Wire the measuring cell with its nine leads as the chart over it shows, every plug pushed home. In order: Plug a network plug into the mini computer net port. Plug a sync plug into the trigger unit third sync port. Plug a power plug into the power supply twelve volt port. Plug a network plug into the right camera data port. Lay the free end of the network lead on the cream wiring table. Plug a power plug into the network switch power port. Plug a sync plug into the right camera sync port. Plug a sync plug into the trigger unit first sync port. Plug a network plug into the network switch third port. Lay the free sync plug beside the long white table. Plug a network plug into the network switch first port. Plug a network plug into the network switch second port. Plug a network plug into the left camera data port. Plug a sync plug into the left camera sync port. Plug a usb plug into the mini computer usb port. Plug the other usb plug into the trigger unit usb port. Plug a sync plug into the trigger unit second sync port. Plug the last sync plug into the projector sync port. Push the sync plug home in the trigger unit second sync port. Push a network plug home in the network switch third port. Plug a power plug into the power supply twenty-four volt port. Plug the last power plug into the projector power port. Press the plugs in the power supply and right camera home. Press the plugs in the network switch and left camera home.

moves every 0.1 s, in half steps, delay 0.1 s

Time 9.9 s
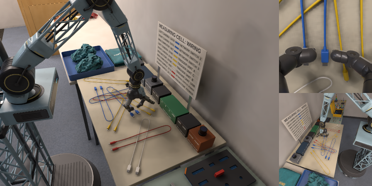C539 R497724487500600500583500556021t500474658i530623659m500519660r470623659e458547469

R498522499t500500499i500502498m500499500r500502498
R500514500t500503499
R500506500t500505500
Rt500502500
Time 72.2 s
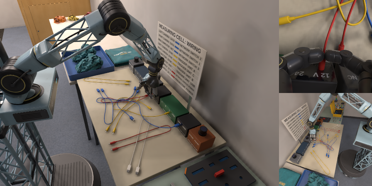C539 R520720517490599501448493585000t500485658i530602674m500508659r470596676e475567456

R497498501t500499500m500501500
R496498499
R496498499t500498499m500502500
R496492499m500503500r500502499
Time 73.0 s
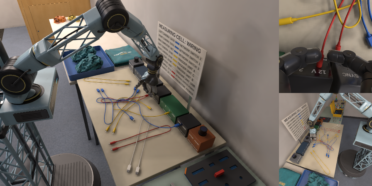C539 R518715517490600501443494582010t500480658i530605672m500513659r470600674e473563455

R434464571500444492500t500498500i500514489m500505501r500518488
R427484586500440492500t500494500i500510492m500508501r500514490
R427502592503442490500t500491500i500509493m500511500r500510492
R431514585502448492500i500509493
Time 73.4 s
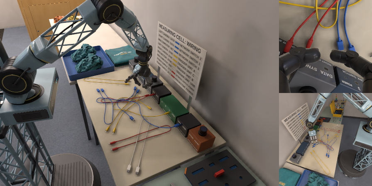C539 R505709531496600499416497554019t500478658i530616664m500520660r470620661e467556462

R448530565504460495500i500507494m500505500
R465542544503474497500r500503497
R483542520503488499500
R494528506i500504497
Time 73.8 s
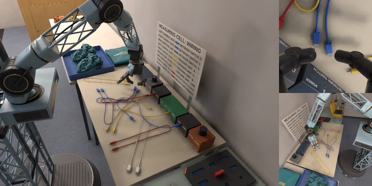C539 R495716544500600500405500531031t500472658i530622660m500526660r470622660e465559472

R500514500r500504496
Ri500503497
hold
Rr500504496
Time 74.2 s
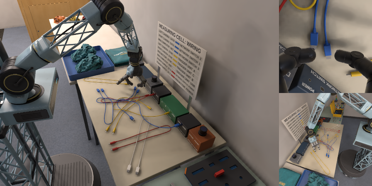C539 R495718544500600501405500531032t500471658i530625657m500526660r470622660e466561474

R501498498r500503497
R501492498500502500500
R502484494500506500500
R509480478500514500500
R515486461500520500500
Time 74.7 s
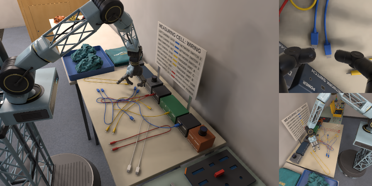C539 R495717544500600501405500533032t500471658i530625657m500526660r470621660e466560473

R519500454500520500500r500503497
R517512459498518499500
R507518477
R502516492500506500500r500503497
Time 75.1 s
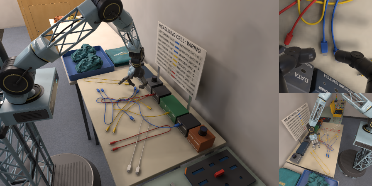C539 R498716535501600501411500545032t500471658i530625657m500526660r470620661e466558469

R501510498
R501504498500500500500
Rr500503497
hold
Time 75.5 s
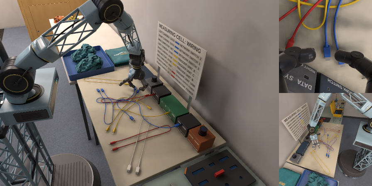C539 R499719534500600500412500547032t500471658i530625657m500526660r470619662e466559470

R500500500t500502500m500498500r500506495
R500508500t500505500m500495500
R497520501501498503500t500505500
R497530501501496504500t500504500m500495500
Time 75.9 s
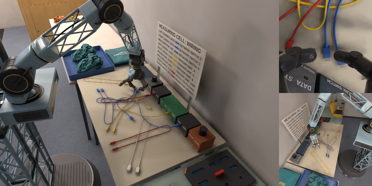C539 R499719535500600500412500547027t500473658i530625657m500524660r470623659e466559470

R498534499503494505500t500503500m500495500
R498532499t500503500
R498530499501498503500t500503500
R500522500t500504500
